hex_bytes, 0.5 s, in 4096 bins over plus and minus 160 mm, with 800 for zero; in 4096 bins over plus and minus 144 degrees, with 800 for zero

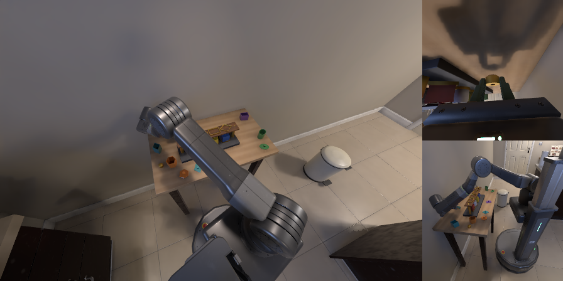R -164 658 576, 70 71 12, -17 0 98, 31. Base. Head 54 52. Camera 1519, 0 79 61, 100 0 0

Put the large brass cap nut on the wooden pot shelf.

7FF8258277FC9077E9FF2800800800800800
